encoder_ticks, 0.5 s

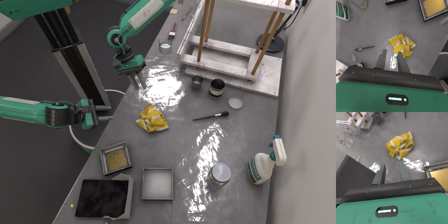R joints 34 21 -62 88 -100 52 -36, 501 84 168, -8 79 -61, 96 -11 -27, 34. L joints 87 49 -123 128 33 -73 57, 493 242 255, 49 13 -86, -53 -74 -41, 28. Torso joints 931. Camera 1034 119 948, -47 21 -86, 43 90 -1
2434,2286,1339,3053,914,2636,1634,34,3035,2607,649,3507,2423,1214,2701,28,931

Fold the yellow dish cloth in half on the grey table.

2506,2261,1276,3024,827,2763,1849,34,2856,2471,618,3376,2308,1075,2693,28,931
